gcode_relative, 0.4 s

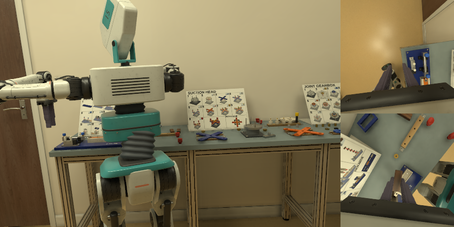R 386 -27 162, 0 0 -100, -99 -13 0, 24. L 311 403 168, 0 0 -100, 95 -31 0, 38. Base. Camera -1137 151 434, 94 -28 -18, -30 -95 -5

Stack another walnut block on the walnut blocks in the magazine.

T1 G91 G1 X-8.2 Y49.1 Z4.9 A-0.2 B0.1 C-13.8 S0.0
